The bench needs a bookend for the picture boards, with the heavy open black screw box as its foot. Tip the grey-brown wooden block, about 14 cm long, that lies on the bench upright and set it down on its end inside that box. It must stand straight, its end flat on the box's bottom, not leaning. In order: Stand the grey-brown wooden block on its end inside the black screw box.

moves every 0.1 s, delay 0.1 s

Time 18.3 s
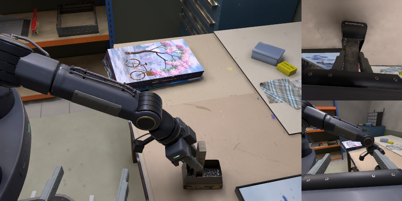C542 R476617332510507599599494490110e420555291 L534670376558581501499500600035e428591379

L519502502
L516503505
L503503506
L492503506
L482503503
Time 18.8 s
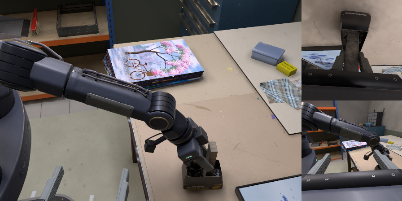C542 R476617333510507599599494490110e420555291 L540671377557582500499500600035e433596383

L477504501
L483503498
L494503496
L507503497e505514498
L517503499e513519503
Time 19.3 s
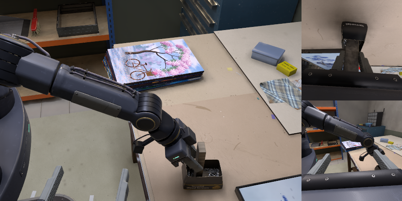C542 R476617332510507599599494490110e420555291 L534671376558581500499500600034e428591380

L518503502500500501500
L515503505
L508502505
L503500503
L498498501
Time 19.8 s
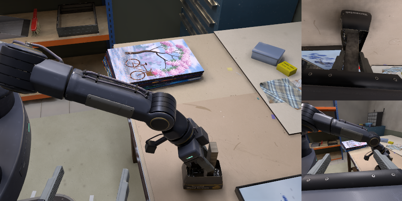C542 R476617333510507599599494490110e420555291 L541671377557582500499500600034e434597382

L494497501
L488497501
L484499500
L487501500
L492504501
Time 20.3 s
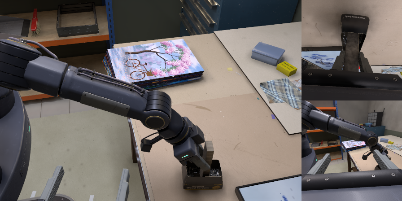C542 R476617332510507599599494490110e420555291 L538670377557582500499500600034e431594381

L496505501
L498505501
hold
hold
hold
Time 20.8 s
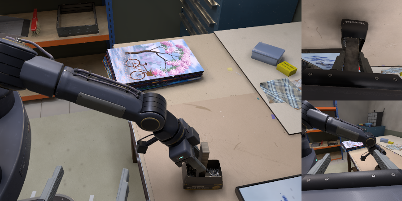C542 R476617332510507599599494490110e420555291 L536671377557582501499500600034e430593380

L499503501
L499504501
hold
hold
L499500501
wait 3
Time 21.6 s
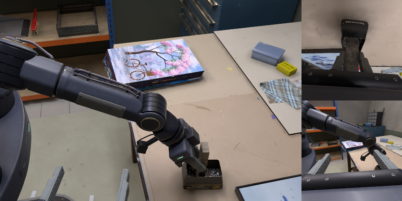C542 R476617332510507599599494490110e420555291 L536671377557582501499500600034e430593380

L499500501500500500526
hold
hold
hold
hold
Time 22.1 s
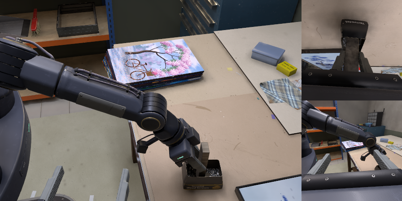C542 R476617332510507599599494490110e420555291 L536671377557582501499500600034e430593380

hold
hold
hold
L498500500500500499512
L494497500
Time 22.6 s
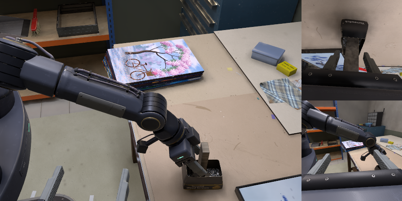C542 R476617332510507599599494490110e420555291 L536671377557582501499500600067e430593380

L488490501500500500529
L481480501
L474472500500500500524
L469470500
L467471500
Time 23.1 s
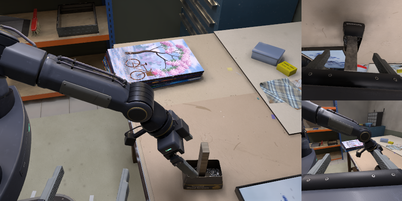C542 R476617332510507599599494490110e420555291 L527662376558582501499500600110e423585378

L467473501
L471477501
L478483501
L486490501e486494497
L493497501
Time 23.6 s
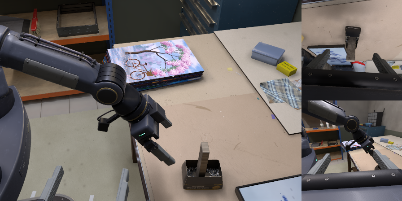C542 R476617332510507599599494490110e420555291 L513650376558582501499500600110e408571378

hold
hold
hold
hold
hold
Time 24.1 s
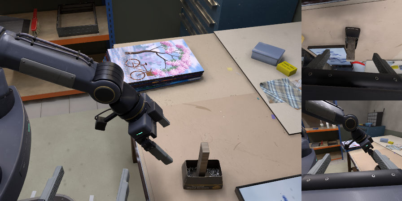C542 R476617332510507599599494490110e420555291 L513650376557582501499500600110e407571377

hold
hold
hold
hold
hold
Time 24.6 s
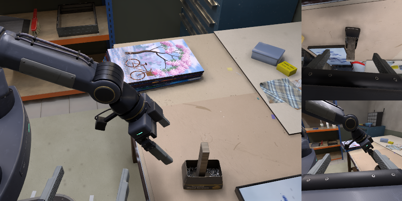C542 R476617332510507599599494490110e420555291 L513650376557582501499500600110e407571377

done
